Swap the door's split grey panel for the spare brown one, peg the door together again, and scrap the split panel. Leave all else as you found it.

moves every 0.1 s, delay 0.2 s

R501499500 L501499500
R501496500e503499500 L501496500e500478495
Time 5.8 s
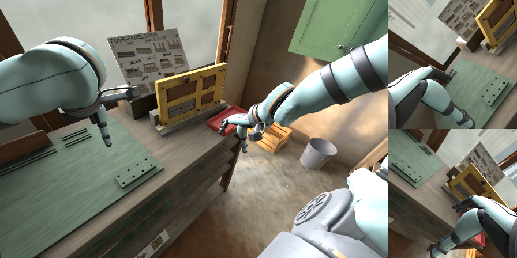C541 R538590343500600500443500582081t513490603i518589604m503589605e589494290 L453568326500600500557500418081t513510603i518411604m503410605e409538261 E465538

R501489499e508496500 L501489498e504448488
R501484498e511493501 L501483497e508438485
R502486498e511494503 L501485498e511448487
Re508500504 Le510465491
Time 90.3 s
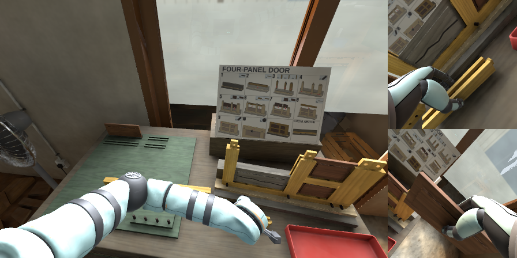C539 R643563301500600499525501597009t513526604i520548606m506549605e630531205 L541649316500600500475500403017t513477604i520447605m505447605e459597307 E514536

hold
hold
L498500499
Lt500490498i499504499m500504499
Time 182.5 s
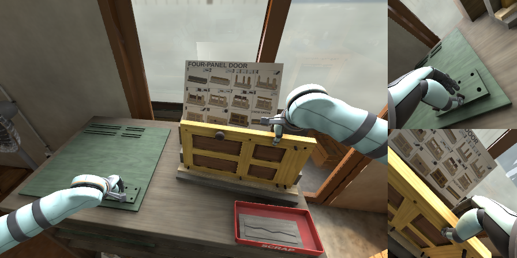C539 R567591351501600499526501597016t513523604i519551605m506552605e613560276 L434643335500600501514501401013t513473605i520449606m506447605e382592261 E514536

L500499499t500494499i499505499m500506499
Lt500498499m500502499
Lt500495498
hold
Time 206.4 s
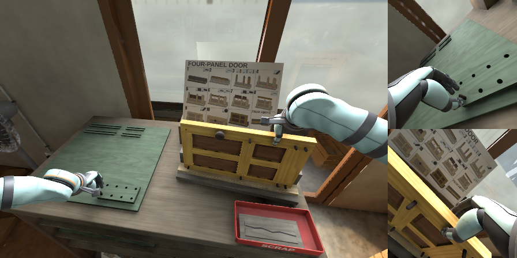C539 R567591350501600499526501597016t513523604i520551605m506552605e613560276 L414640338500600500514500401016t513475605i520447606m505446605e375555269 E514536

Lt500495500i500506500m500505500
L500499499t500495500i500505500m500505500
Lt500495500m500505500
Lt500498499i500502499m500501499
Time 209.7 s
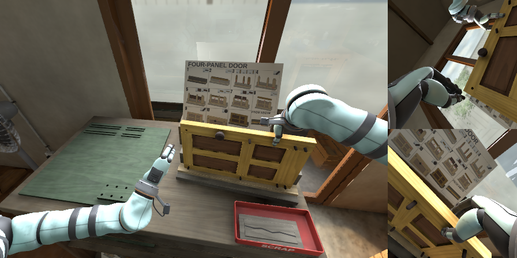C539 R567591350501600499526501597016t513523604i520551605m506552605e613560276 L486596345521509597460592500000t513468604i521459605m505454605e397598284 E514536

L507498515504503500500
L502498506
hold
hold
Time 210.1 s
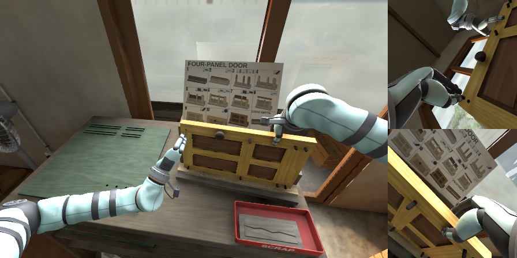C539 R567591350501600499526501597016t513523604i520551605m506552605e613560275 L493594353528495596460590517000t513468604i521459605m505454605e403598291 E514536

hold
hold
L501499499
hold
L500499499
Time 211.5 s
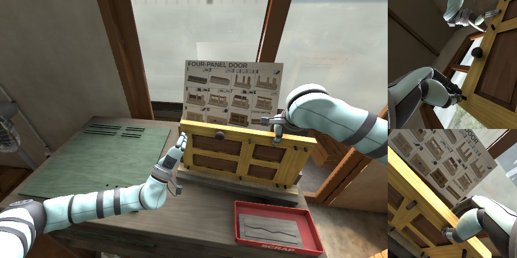C539 R567591350501600499526501597016t513523604i520551605m506552605e613560275 L494594356524495597459590515000t513468604i521459605m505454605e405600292 E514536

L501497501
L502498500
Rt504523491i499491497 L502500499
L500501500
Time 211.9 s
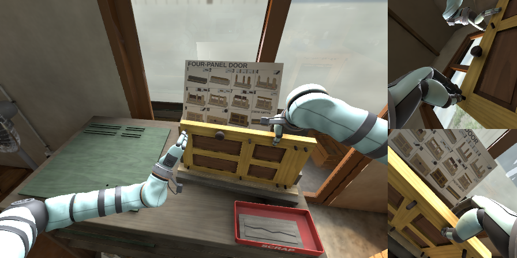C539 R567591350501600499526501597016t513523604i520551605m506552605e613560275 L494594357524495597459590515000t513468604i521459605m505454605e406600292 E514536

hold
L498498500
L498497501
L500498502
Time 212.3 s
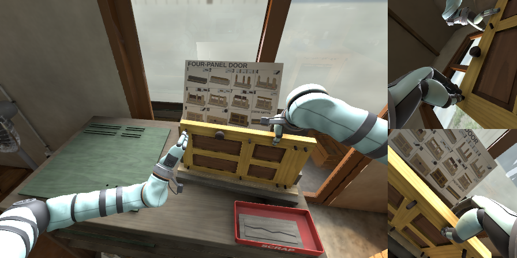C539 R567591350501600499526501597016t513523604i521552605m506552605e613560275 L495594358524495597459590515000t513468604i521459605m505454605e406600293 E514536

L501498502t501496499
L502498502
L502499504
L501499505
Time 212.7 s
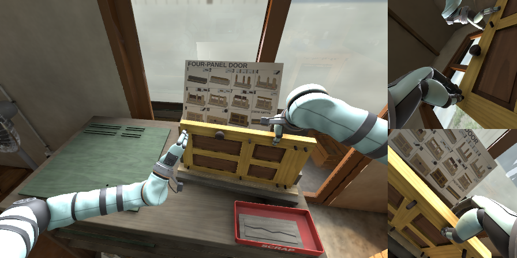C539 R567591350501600499526501597016t513523604i521552605m506552605e613560275 L495594359524495597459590515000t514468604i521459605m505454605e407600293 E514536

L501499504
L501499504
L501499504
hold
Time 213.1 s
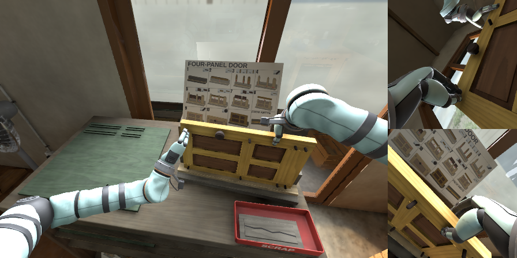C539 R567591350501600499526501597016t513523604i521552605m506552605e613560275 L495594361524495597459590515000t514468604i521459605m505454605e408600294 E514536

hold
hold
Lt500499500m500502500
Lt500501500i500499500m500501500
Lm500499500
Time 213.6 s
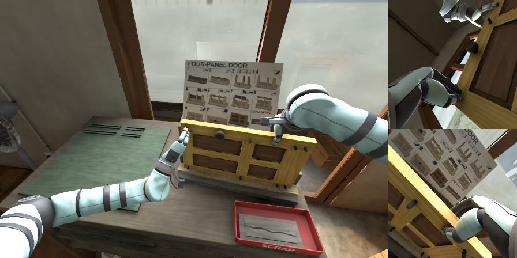C539 R567591350501600499526500597016t513523604i521552605m506552605e613560276 L496594362524495597459590515000t514467604i521459605m505453605e408600295 E514536

Lt500502500i500498501m500498500
Lt500502500i501493502m500497500
Lt500503500m500497500
Lt500508500i500489500m500492499
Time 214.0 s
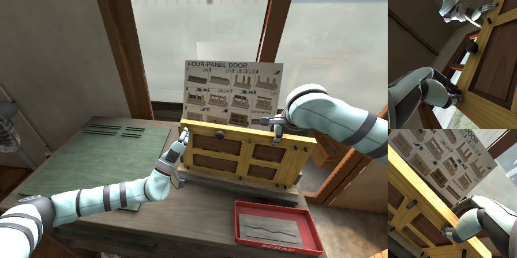C539 R567591350501600499526501597016t513523604i521552605m506552605e613560276 L496594362524495597459590515002t513469605i520458606m505451606e408600295 E514536

L499498497t500509500i500489499m500490499
L497498490t499506500i499491499m500494500
L495499481m500499500
L493500472e489500489
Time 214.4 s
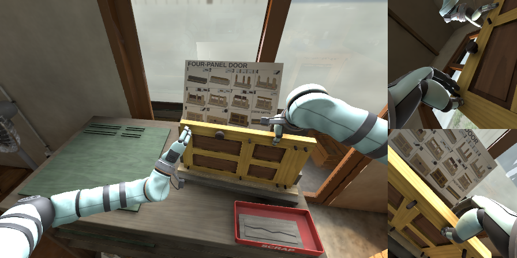C539 R567591350500600499526501597016t513523604i521552605m506552605e613560275 L495594361524495597459590515020t513477605i521446606m505443605e408600294 E514536

L494500467e488501488
L504500468500500501500e496505491
Rt503522492m499488494 L516500473500500503500
L530498480501501505500
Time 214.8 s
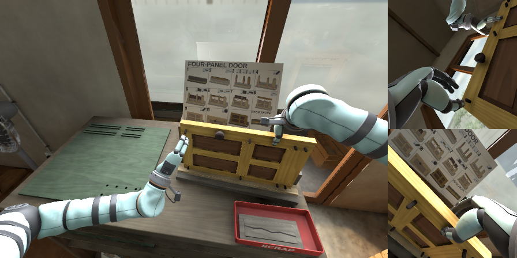C539 R567591350500600499526501597016t513523604i521552605m506552605e613560275 L493595351524495597459590515023t513478605i520443606m505443605e404600290 E514536

L542498484501501506500
L552497485500501507500e538514515
L558497484500501509500e545512517
L559497484500501509500e548510515
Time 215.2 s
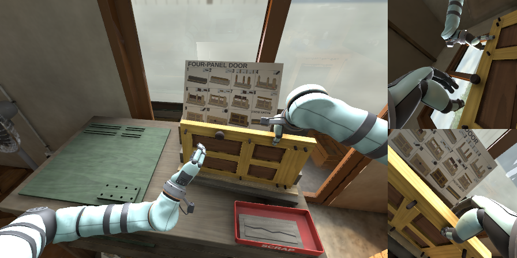C539 R567591350501600499526501597016t513523604i521552605m506552605e613560276 L509595341525497597452586515023t513478605i520443606m505443605e411605290 E514536

L556496484500501508500e548508512
L548497489500501507500e542504509
L539498497500501506500
L528498511499501504500
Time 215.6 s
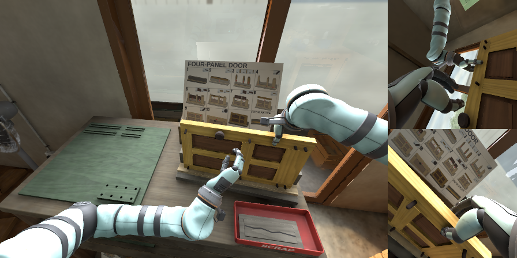C539 R567591350500600499526501597016t513523604i521552605m506552605e613560275 L533594334525499597442580516023t513478605i520443606m505443605e431610296 E514536

L518498522499501502500
L510499525
L505499522
L502498512
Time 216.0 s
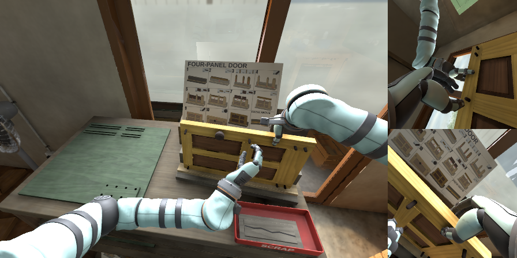C539 R567591350500600499526501597016t513523604i521552605m506552605e613560276 L545594340526500597438577516023t513478605i520443606m505443605e443609300 E514536

hold
hold
hold
hold
L498499500
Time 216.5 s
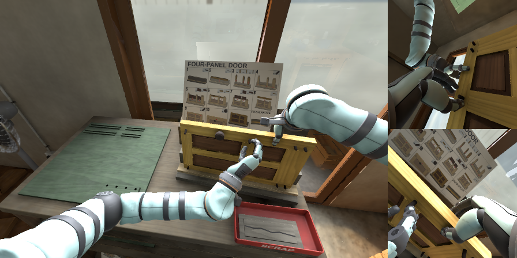C539 R567591350500600499526501597016t513523604i521552605m506552605e613560275 L546594345526501596438577516023t513478605i520443606m505443605e445608302 E514536

hold
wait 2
L499498503t500494500i500507499m500505500
L500498506
L501498507t500494500i500506500m500505500e503494506
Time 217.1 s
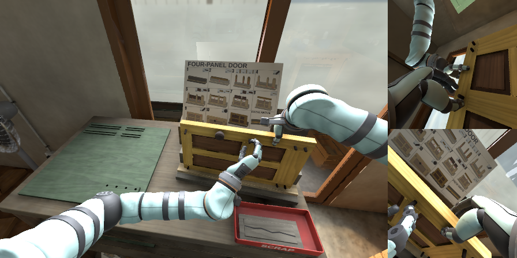C539 R567591350500600499526501597016t513523604i521552605m506552605e613560275 L546594345526501597438577516023t513478605i520443606m505443605e445608302 E514536

L501498505t500495500i500505500m500505500
L500498503t500495500i500505500m500505500
Lt500495500i500506500m500505500
Lt500495500i500505500m500505500
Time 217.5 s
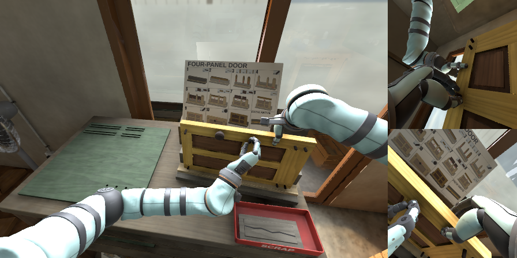C539 R567591350500600499526501597016t513523604i521552605m506552605e613560275 L547594348526501597438577516009t513471605i520451606m505449605e446606303 E514536

Lt500497500i500505500m500505500
Lt500496498i499502499m500501499
hold
Li500500499
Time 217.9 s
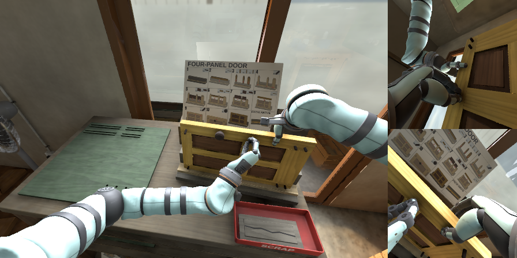C539 R567591350500600499526501597016t513523604i521552605m506552605e613560275 L547594348526501597438577516001t513468605i520456606m505454606e446606303 E514536

hold
hold
L499499500
L499499501
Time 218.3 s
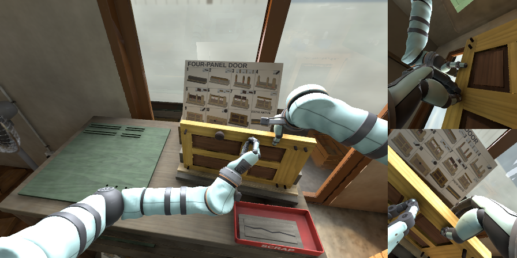C539 R567591350500600499526501597016t513523604i521552605m506552605e613560275 L547594348526501597438577516001t513467604i520456605m505453605e446606303 E514536

hold
hold
L499499500
hold
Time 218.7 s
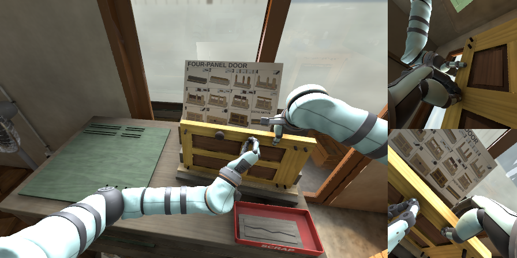C539 R567591350500600499526501597016t513523604i521552605m506552605e613560275 L547594349526501597438577516000t513467604i521456605m505453605e446606304 E514536

L499498500
hold
hold
L499499499501499500500t500498500m500502499
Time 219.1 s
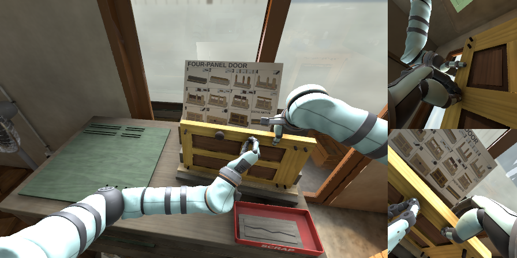C539 R567591350500600499526501597016t513523604i521552605m506552605e613560275 L547594349526501597438577516000t513467604i521456605m505453605e446605304 E514536

Lt500499500m500501500
Lt500501500i500499500m500499500
L499498499i500498500m500498500
Lt500502500i500497500m500497500
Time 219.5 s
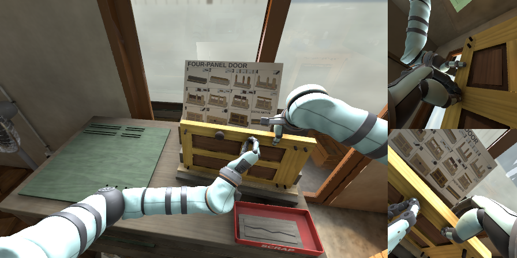C539 R567591350500600499526501597016t513523604i521552605m506552605e613560275 L547594349525500597438576516001t513468604i520456605m506453605e446606303 E514536

Lt500503500i500497500m500497500
Lt500506500i500493500m500495500
L499498498t500508500i500490500m500493500
L497498491t500507500
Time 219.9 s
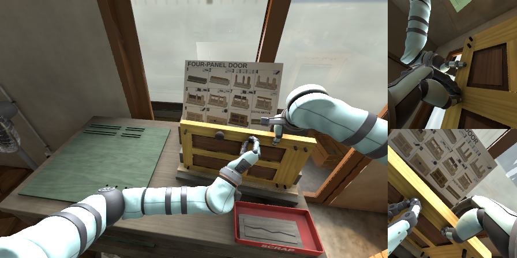C539 R567591350500600499526501597016t513523604i521552605m506552605e613560275 L547594349525500597438576516006t513470604i520453605m506450605e446606303 E514536

L494499482
L491499473
L489498469
L482498474500500499500e484507491
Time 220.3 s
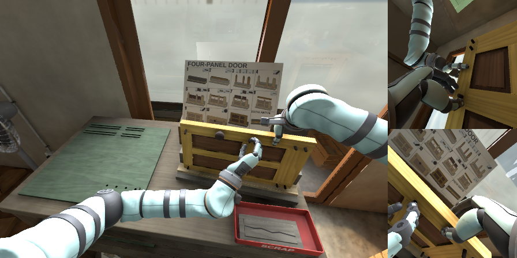C539 R567591350500600499526501597016t513523604i521552605m506552605e613560275 L546594346525500597438576516021t512477604i520444605m506443605e445607302 E514536

Rt502522492i498490496 L475499482499500497500e477503493
L467499495499500495500
L460499506499500495500
L451499512499500494500
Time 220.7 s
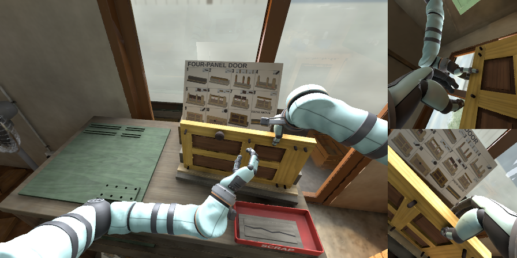C539 R567592350500600499526501597016t513523604i521552605m506552605e613560276 L538594334526501597439578515023t512478604i521443605m506443605e438611298 E514536

L444499514499500492500e453489491
L441499515499499491500e452485489
L443499515498499492500e456484486
L450499514499499493500e464484486
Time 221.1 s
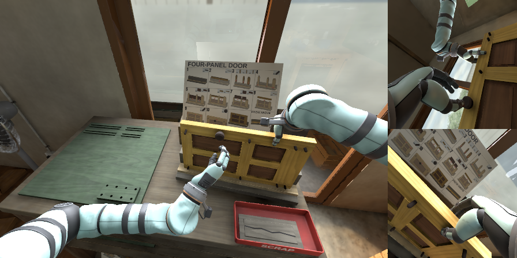C539 R567591350500600499526501597016t513523604i521551605m506551605e613560275 L518594338526501596446583514023t512478604i520443605m506443605e419607294 E514536

L460499514499499494500
L474499521499499496500
L486499527500500497500
L496499526
